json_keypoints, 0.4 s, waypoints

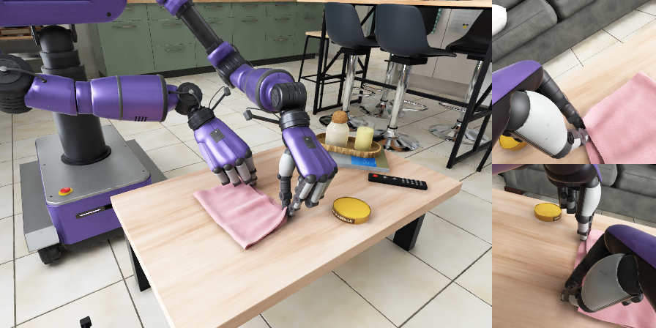R 681 423 27, 2 42 -91, 100 -8 -2, 0, tips 28 67 219, 29 93 220, 11 75 124, -17 70 111, -37 69 99. L 898 428 26, -2 -17 -99, -100 3 1, 0, tips 27 -56 217, 31 -82 218, 11 -76 114, -17 -71 102, -38 -71 92. Camera 1441 -99 584, -73 49 -48, 55 83 0
{"right": {"points": [678.1, 371.7, 135.4, 670.6, 423.3, 26.9, 690.5, 421.7, 26.6], "thumb": [27.7, 67.2, 218.8], "index": [28.9, 93.4, 220.4], "middle": [10.8, 75.1, 123.9], "ring": [-16.9, 70.2, 110.5], "little": [-36.8, 69.0, 99.1]}, "left": {"points": [900.4, 448.7, 144.5, 888.3, 428.6, 26.4, 908.3, 428.0, 26.1], "thumb": [27.0, -56.2, 217.0], "index": [30.8, -82.3, 217.5], "middle": [11.2, -75.8, 113.9], "ring": [-17.0, -71.4, 102.0], "little": [-37.7, -71.2, 92.4]}}

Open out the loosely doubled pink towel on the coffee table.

{"right": {"points": [678.0, 371.4, 140.9, 670.8, 422.7, 32.2, 690.7, 421.0, 32.0], "thumb": [28.3, 90.8, 210.9], "index": [32.4, 71.8, 212.5], "middle": [11.4, 75.5, 114.7], "ring": [-17.7, 71.2, 102.4], "little": [-36.5, 70.6, 92.5]}, "left": {"points": [898.9, 448.8, 150.4, 887.1, 428.6, 32.3, 907.1, 428.0, 32.1], "thumb": [28.0, -74.8, 212.6], "index": [32.8, -69.5, 212.5], "middle": [11.2, -78.3, 109.9], "ring": [-18.3, -74.8, 97.5], "little": [-37.7, -72.7, 89.4]}}
